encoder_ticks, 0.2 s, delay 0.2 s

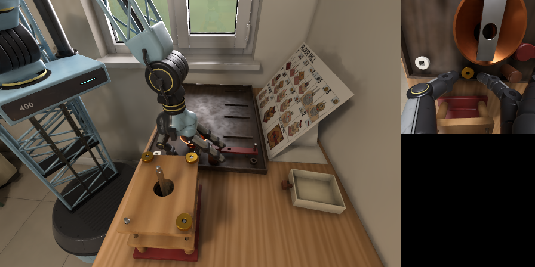R joints -12 35 5 120 -7 23 -9, 605 164 901, 4 2 -100, 86 52 4, 37, tips 0 -31 176, 30 124 157, 0 29 178, -30 124 157. Torso joints 555. Camera 912 -141 1364, -46 60 -66, 81 59 -3
1912,2452,2110,3411,1971,2305,1950,37,0,-31,176,30,124,157,0,29,178,-30,124,157,555

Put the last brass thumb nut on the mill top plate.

1911,2458,2108,3410,1970,2299,1951,37,0,-31,176,30,124,158,0,29,178,-30,124,157,555
